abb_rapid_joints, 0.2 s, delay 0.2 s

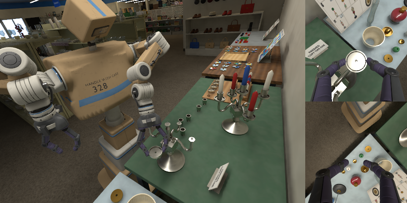R joints 146 51 -122 133 -77 31 115, 288 -326 262, 0 0 -100, 62 78 1, 36, tips 0 -27 146, 0 26 146. L joints 109 -15 -114 72 -50 -1 -123, 483 -93 174, 41 -28 -86, -58 -81 -1, 46, tips 0 32 146, 0 -31 146. Torso joints 481. Base. Camera 782 -338 637, -63 57 -53, 72 69 -12
T_ROB_R: MoveAbsJ [145.8,51.2,-122.3,133.3,-77.1,31.2,114.9], vmax, fine, tool0;
T_ROB_R: g_MoveTo 36.3;
T_ROB_R: Set_thumb [0.0,-26.9,145.7];
T_ROB_R: Set_index [0.0,26.0,146.2];
T_ROB_L: MoveAbsJ [108.9,-15.4,-113.9,71.7,-50.4,-0.7,-123.4], vmax, fine, tool0;
T_ROB_L: g_MoveTo 46.5;
T_ROB_L: Set_thumb [0.0,32.2,145.7];
T_ROB_L: Set_index [0.0,-30.9,146.4];
Set_torso [481.1];
Set_base [0.0,0.0,0.0];

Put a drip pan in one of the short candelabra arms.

T_ROB_R: Set_index [0.0,26.5,146.1];
T_ROB_L: MoveAbsJ [108.6,-15.3,-114.0,72.1,-50.3,-1.2,-123.3], vmax, fine, tool0;
T_ROB_L: g_MoveTo 31.8;
T_ROB_L: Set_thumb [0.0,20.2,143.0];
T_ROB_L: Set_index [0.0,-14.6,142.7];
